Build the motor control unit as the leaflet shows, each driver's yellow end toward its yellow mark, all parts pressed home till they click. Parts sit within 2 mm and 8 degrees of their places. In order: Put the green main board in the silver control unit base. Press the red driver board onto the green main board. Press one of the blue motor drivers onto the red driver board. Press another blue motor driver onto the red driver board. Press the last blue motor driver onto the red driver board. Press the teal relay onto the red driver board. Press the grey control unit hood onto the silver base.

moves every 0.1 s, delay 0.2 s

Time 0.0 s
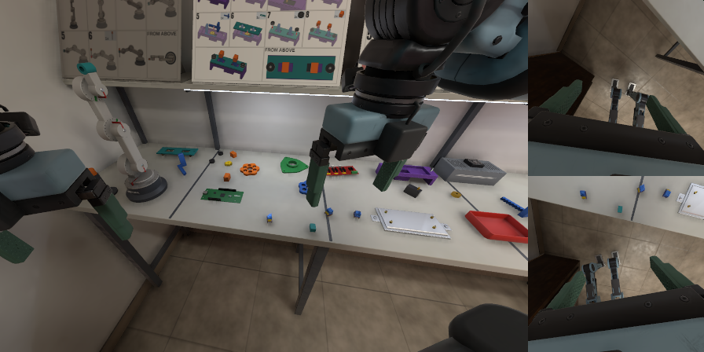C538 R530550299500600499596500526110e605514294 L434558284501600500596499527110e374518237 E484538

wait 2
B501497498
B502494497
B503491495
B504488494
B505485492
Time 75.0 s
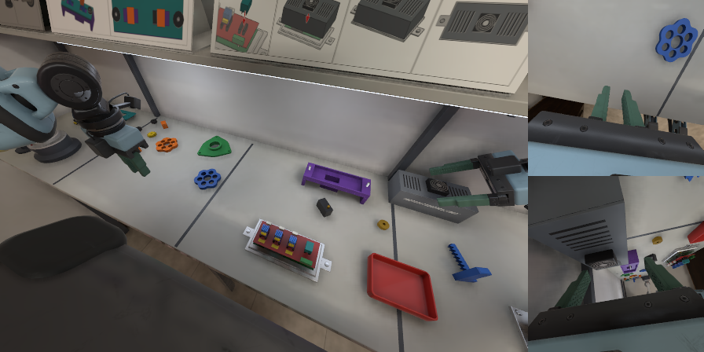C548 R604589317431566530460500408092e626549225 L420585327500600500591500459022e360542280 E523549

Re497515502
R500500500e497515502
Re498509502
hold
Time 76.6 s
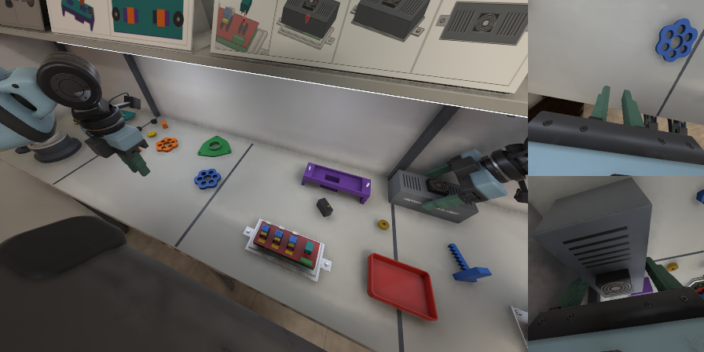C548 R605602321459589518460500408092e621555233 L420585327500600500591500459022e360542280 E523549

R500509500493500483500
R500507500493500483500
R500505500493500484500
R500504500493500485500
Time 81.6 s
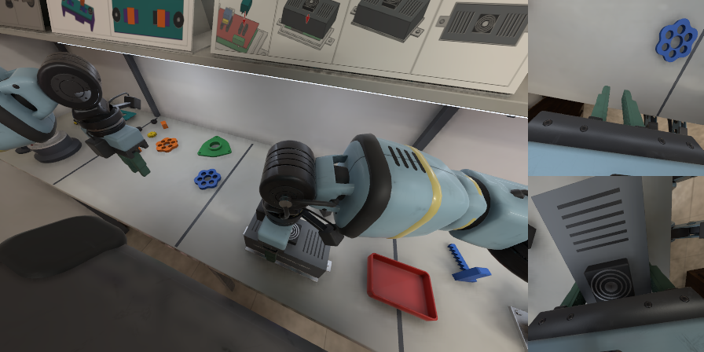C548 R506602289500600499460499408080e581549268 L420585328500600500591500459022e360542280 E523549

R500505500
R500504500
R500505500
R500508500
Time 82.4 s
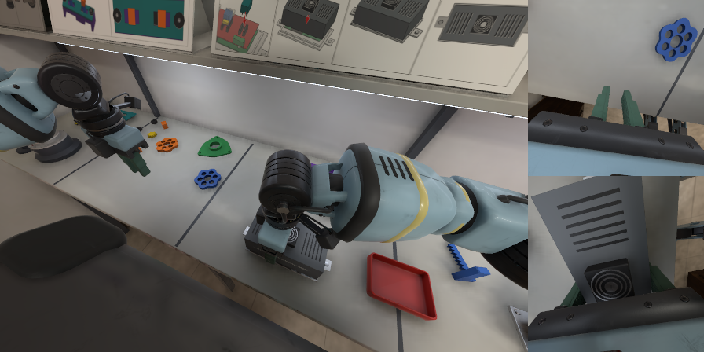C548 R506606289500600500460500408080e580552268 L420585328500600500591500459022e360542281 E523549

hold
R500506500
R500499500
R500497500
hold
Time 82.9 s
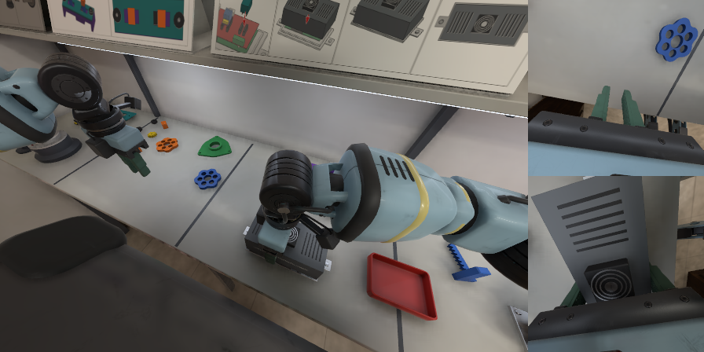C548 R506606289500600499460500408080e580551268 L420585328500600500591500459022e360542280 E523549

hold
hold
R500499500500500500512
Re501496500 L500500500
hold
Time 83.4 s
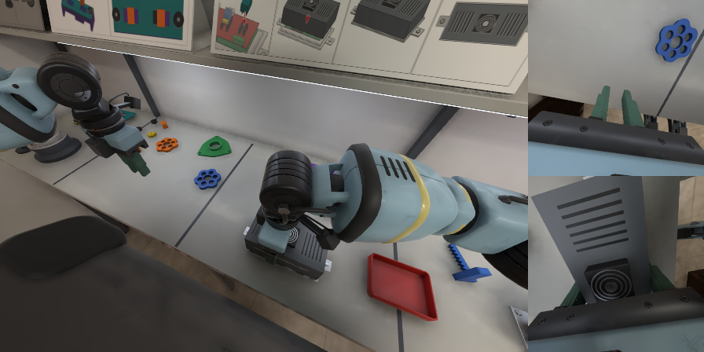C548 R506606289500600500460500408081e581551268 L420585328500600500591500459022e360542280 E523549

hold
hold
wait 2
R500488499
R500474499
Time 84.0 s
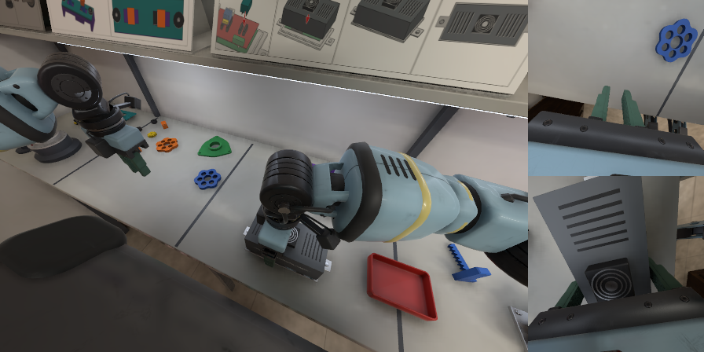C548 R506606289500600500460500408092e581551268 L420585328500600500591500459022e360542280 E523549

R501463500
R502458498
R510457491
R520458483
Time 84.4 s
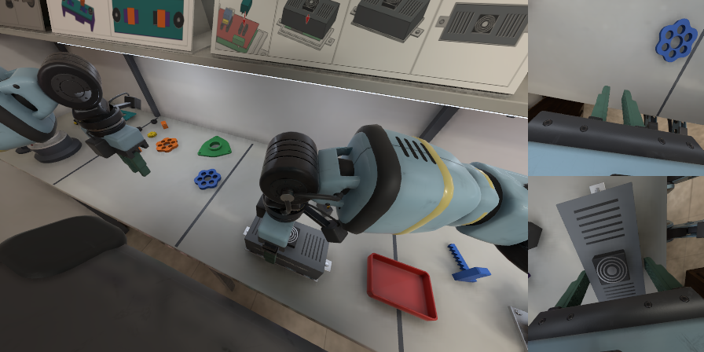C548 R506596289500600500460500408092e581545268 L420585328500600500591500459022e360542280 E523549

R528464478e529472484
R530472475e532470480
R528480476e527479480
R524486479
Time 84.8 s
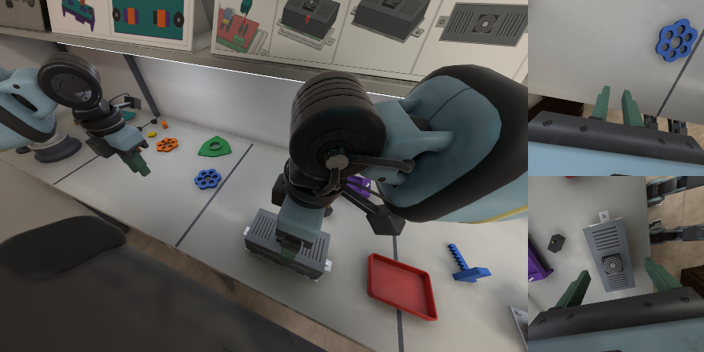C548 R514578282500600500460500408092e588534264 L420585328500600500591500459022e360542280 E523549

R518491485
R513494489
R507496494
hold
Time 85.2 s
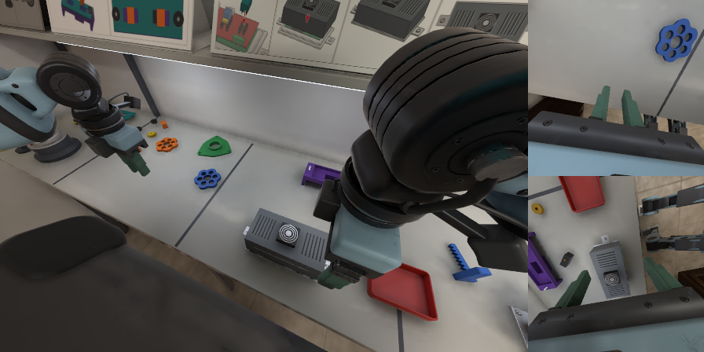C548 R524570273500600500460500408092e599528257 L420584328500600500591500459022e360542280 E523549

hold
hold
hold
hold
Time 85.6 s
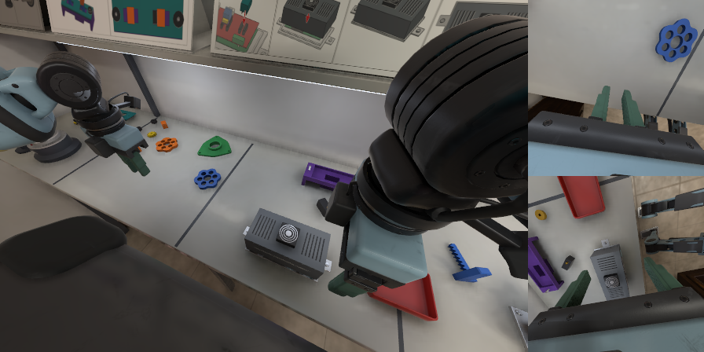C548 R526569272500600499460499408092e600528255 L420585328500600500591500459022e360542280 E523549

hold
hold
hold
hold
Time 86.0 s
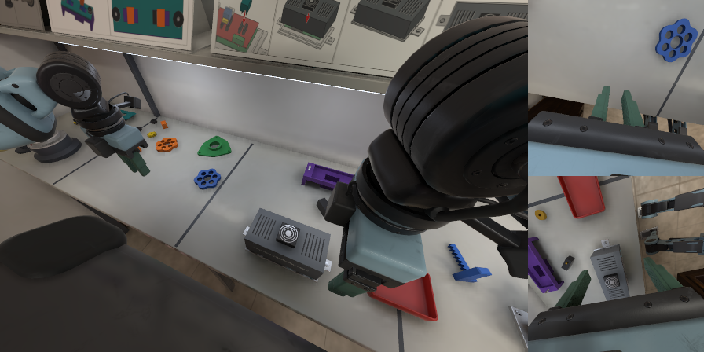C548 R526569272500600499460499408092e600528255 L420585328500600500591500459022e360542280 E523549

hold
hold
hold
hold
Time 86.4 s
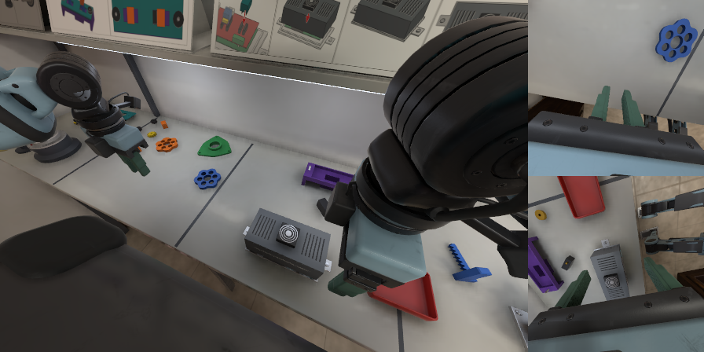C548 R526569272500600499460499408092e600528255 L420585328500600500591500459022e360542280 E523549

done
